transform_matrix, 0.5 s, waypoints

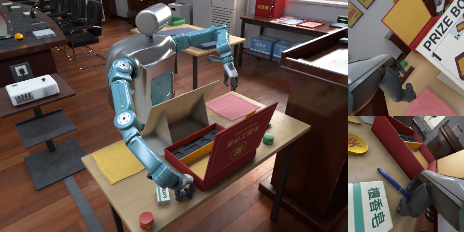R 543 -450 -4, 7 -1 -100, 21 98 0, 14, tips 17 26 106, 17 68 108, 6 43 75. L 481 161 201, 0 0 -100, -82 57 0, 19, tips 17 -23 106, 17 -70 108, 6 -44 74. Base. Camera 927 -1086 854, -47 71 -53, 85 52 -5
right matrix: -0.976 0.207 0.068 0.543 0.207 0.978 -0.010 -0.450 -0.069 0.004 -0.998 -0.004; gripper: 0.014; thumb: 0.017 0.026 0.106; index: 0.017 0.068 0.108; middle: 0.006 0.043 0.075
left matrix: -0.573 -0.820 0.000 0.481 -0.820 0.573 0.005 0.161 -0.004 0.003 -1.000 0.201; gripper: 0.019; thumb: 0.017 -0.023 0.106; index: 0.017 -0.070 0.108; middle: 0.006 -0.044 0.074
base: 0.000 0.000 0.000

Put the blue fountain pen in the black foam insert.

right matrix: -0.976 0.207 0.068 0.543 0.206 0.978 -0.011 -0.450 -0.069 0.003 -0.998 -0.004; gripper: 0.004; thumb: 0.017 0.031 0.106; index: 0.018 0.058 0.108; middle: 0.006 0.044 0.074
left thumb: 0.017 -0.023 0.107; index: 0.018 -0.070 0.108
